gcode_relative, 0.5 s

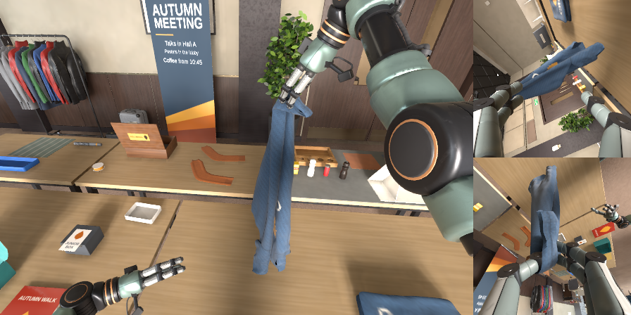R 697 -67 1532, 23 39 -89, -86 50 0, 0, tips 0 -7 143, 12 10 145, -12 11 145. L 499 215 1101, 51 -86 -5, 43 30 -85, 91, tips 0 55 146, 12 -54 147, -12 -54 147. Base. Head 6 32. Camera 145 10 1700, 85 8 -53, 10 -100 0

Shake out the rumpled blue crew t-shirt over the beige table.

T1 G91 G1 X-1.5 Y-0.1 Z0.3 A0.0 B0.1 C0.5 S0.0
T2 G91 G1 X0.0 Y0.0 Z0.0 A0.0 B0.0 C0.0 S91.9
